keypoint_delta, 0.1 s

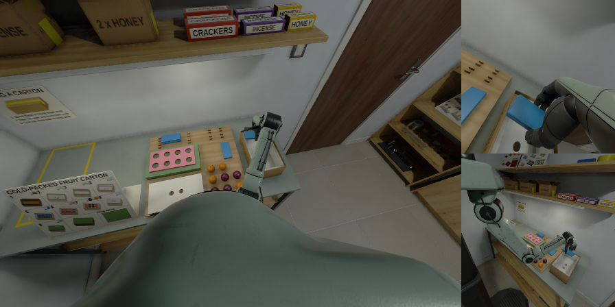R 148 693 584, 0 100 2, -1 -2 100, 52, tips 20 19 149, 31 90 150, 8 90 150, -14 50 72. Base. Head -12 57. Camera 871, 0 84 54, 100 0 0

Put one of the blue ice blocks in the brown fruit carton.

R517500500507500516493501485t500509499i499495499m500495499r500501497 B500500500 E499500
